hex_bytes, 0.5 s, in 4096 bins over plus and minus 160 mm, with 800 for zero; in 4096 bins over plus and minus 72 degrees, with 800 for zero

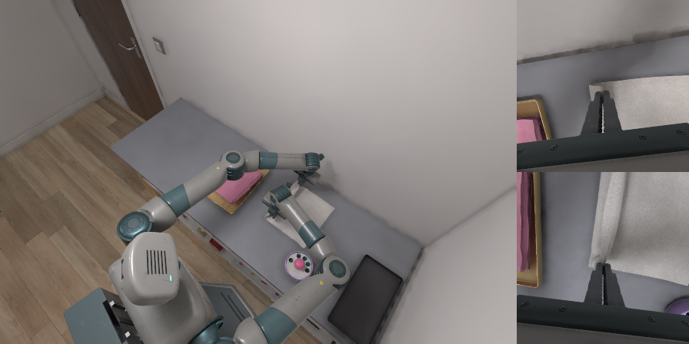R 54 1209 566, -8 99 14, 77 15 -62, 4. L 204 1212 750, -4 98 20, 78 16 -61, 4. Base. Camera 1283, -1 83 56, 100 1 0

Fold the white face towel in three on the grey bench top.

7F09C791288D81A7F7FC77E59C990F87C83B7FEFBD800800800
